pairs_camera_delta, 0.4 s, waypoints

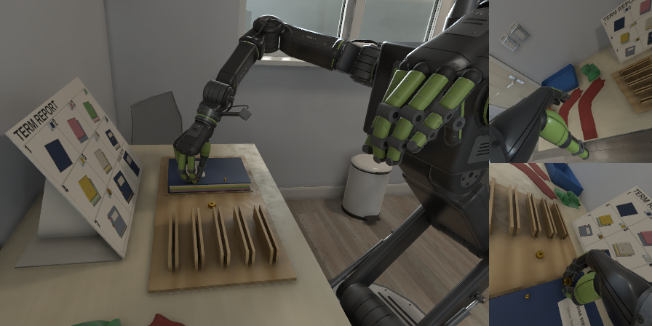R -128 34 884, -7 90 42, -54 32 -78, 12, tips 15 33 124, 24 59 125, 6 60 125, -10 40 63, -21 39 57. L 189 -25 372, -6 90 43, 92 -12 38, 96, tips 15 12 123, 21 -106 124, 4 -106 125, -13 -107 122, -28 -104 102. Base. Camera 466, 6 -90 -43

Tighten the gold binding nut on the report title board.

R: position x=+1 y=+0 z=+0 rotation rx=-1.6 ry=+23.3 rz=+10.3 grip=-12 thumb thumb_x=+2 thumb_y=+12 thumb_z=-4 index index_x=-2 index_y=-8 index_z=-3 middle middle_x=+0 middle_y=-7 middle_z=-3 ring ring_x=+0 ring_y=+0 ring_z=-4 little little_x=+0 little_y=+0 little_z=-2 | L: position x=+0 y=+1 z=-1 rotation rx=+0.0 ry=+0.0 rz=+0.0 | base forward=+0 left=+0 turn_left=+0.0
